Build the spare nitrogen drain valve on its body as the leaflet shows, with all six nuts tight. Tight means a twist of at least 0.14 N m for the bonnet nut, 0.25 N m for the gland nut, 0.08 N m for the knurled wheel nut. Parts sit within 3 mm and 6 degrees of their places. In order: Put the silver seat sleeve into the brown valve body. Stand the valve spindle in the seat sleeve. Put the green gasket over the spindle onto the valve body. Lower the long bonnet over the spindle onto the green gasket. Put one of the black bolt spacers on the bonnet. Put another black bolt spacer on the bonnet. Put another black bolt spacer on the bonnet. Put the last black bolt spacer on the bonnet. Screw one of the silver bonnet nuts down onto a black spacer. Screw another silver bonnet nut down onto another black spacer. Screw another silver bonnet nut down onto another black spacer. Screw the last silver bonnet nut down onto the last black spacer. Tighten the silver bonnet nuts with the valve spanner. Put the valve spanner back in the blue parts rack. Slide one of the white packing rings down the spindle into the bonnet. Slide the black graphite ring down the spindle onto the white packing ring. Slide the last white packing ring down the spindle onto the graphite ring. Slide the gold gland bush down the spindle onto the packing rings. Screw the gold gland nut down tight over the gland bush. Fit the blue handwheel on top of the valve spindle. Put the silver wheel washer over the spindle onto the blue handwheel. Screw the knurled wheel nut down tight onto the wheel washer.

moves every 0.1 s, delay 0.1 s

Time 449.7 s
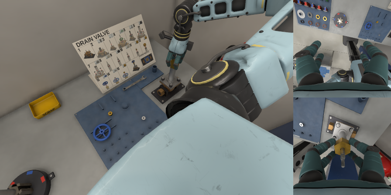C558 R533611370500600500554500584027t519479631i519523631m481522631r481477631e585524322 L397520239500600500561500579100t519558631i519442631m481442631r481558631e417498173 E448558

R501499498500542500500t500505500m500495500r500504500e500500500
R501499498500550500500t500505500m500495500r500504500
R501499498500552500500t500501500i500499500m500499500r500499500
R501500499500553500500t500508497i500488497m500489496r500509497
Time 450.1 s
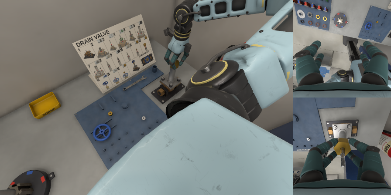C558 R533611370500600500588500548025t519482632i519524631m481518632r481481631e584523322 L397520239500600500561500579100t519558631i519442631m481442631r481558631e417498173 E448558

R501500499500553500500t500515493i500477492m500478490r500519492
R501499499500553500500t500520490i500471487m500471485r500527487
R501499499500553500500i500474488m500473486r500524488
R501499499500553500500r500524489
